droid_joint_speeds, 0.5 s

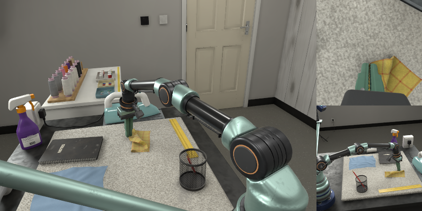R joints -21 78 28 62 0, 598 234 797, 19 7 -98, 36 -93 0, 2. Camera -256 231 1293, 90 -14 -40, -17 -99 -4

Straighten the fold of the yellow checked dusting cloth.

[0.07, -0.10, -0.07, 0.22, -0.06, 0.94]
